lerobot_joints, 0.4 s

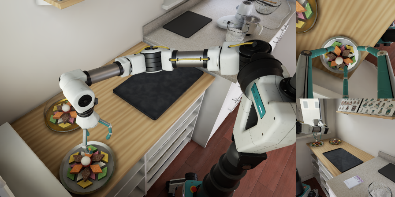R joints 74 17 -66 69 -113 101 82, 610 -7 134, 1 0 -100, -82 58 -1, 89, tips 0 -51 199, 44 25 200, -44 26 200. Torso joints 437. Base. Camera 343 428 915, 6 -67 -74, -100 -10 0
{"j1.pos": 73.8, "j2.pos": 16.9, "j3.pos": -66.1, "j4.pos": 68.9, "j5.pos": -112.7, "j6.pos": 100.5, "j7.pos": 81.8, "grip.pos": 51, "thumb_x.pos": 0.0, "thumb_y.pos": -51.1, "thumb_z.pos": 199.4, "index_x.pos": 44.2, "index_y.pos": 25.4, "index_z.pos": 199.7, "middle_x.pos": -44.2, "middle_y.pos": 25.5, "middle_z.pos": 199.7, "t1.pos": 436.9, "forward.pos": 0.0, "left.pos": 0.0, "turn_left.pos": 0.0}

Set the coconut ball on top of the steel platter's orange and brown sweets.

{"j1.pos": 72.1, "j2.pos": 32.2, "j3.pos": -65.8, "j4.pos": 87.4, "j5.pos": -106.8, "j6.pos": 103.0, "j7.pos": 85.3, "grip.pos": 51, "thumb_x.pos": 0.0, "thumb_y.pos": -50.8, "thumb_z.pos": 199.3, "index_x.pos": 44.1, "index_y.pos": 25.5, "index_z.pos": 199.7, "middle_x.pos": -44.1, "middle_y.pos": 25.7, "middle_z.pos": 199.7, "t1.pos": 436.8, "forward.pos": 0.0, "left.pos": 0.1, "turn_left.pos": 0.0}
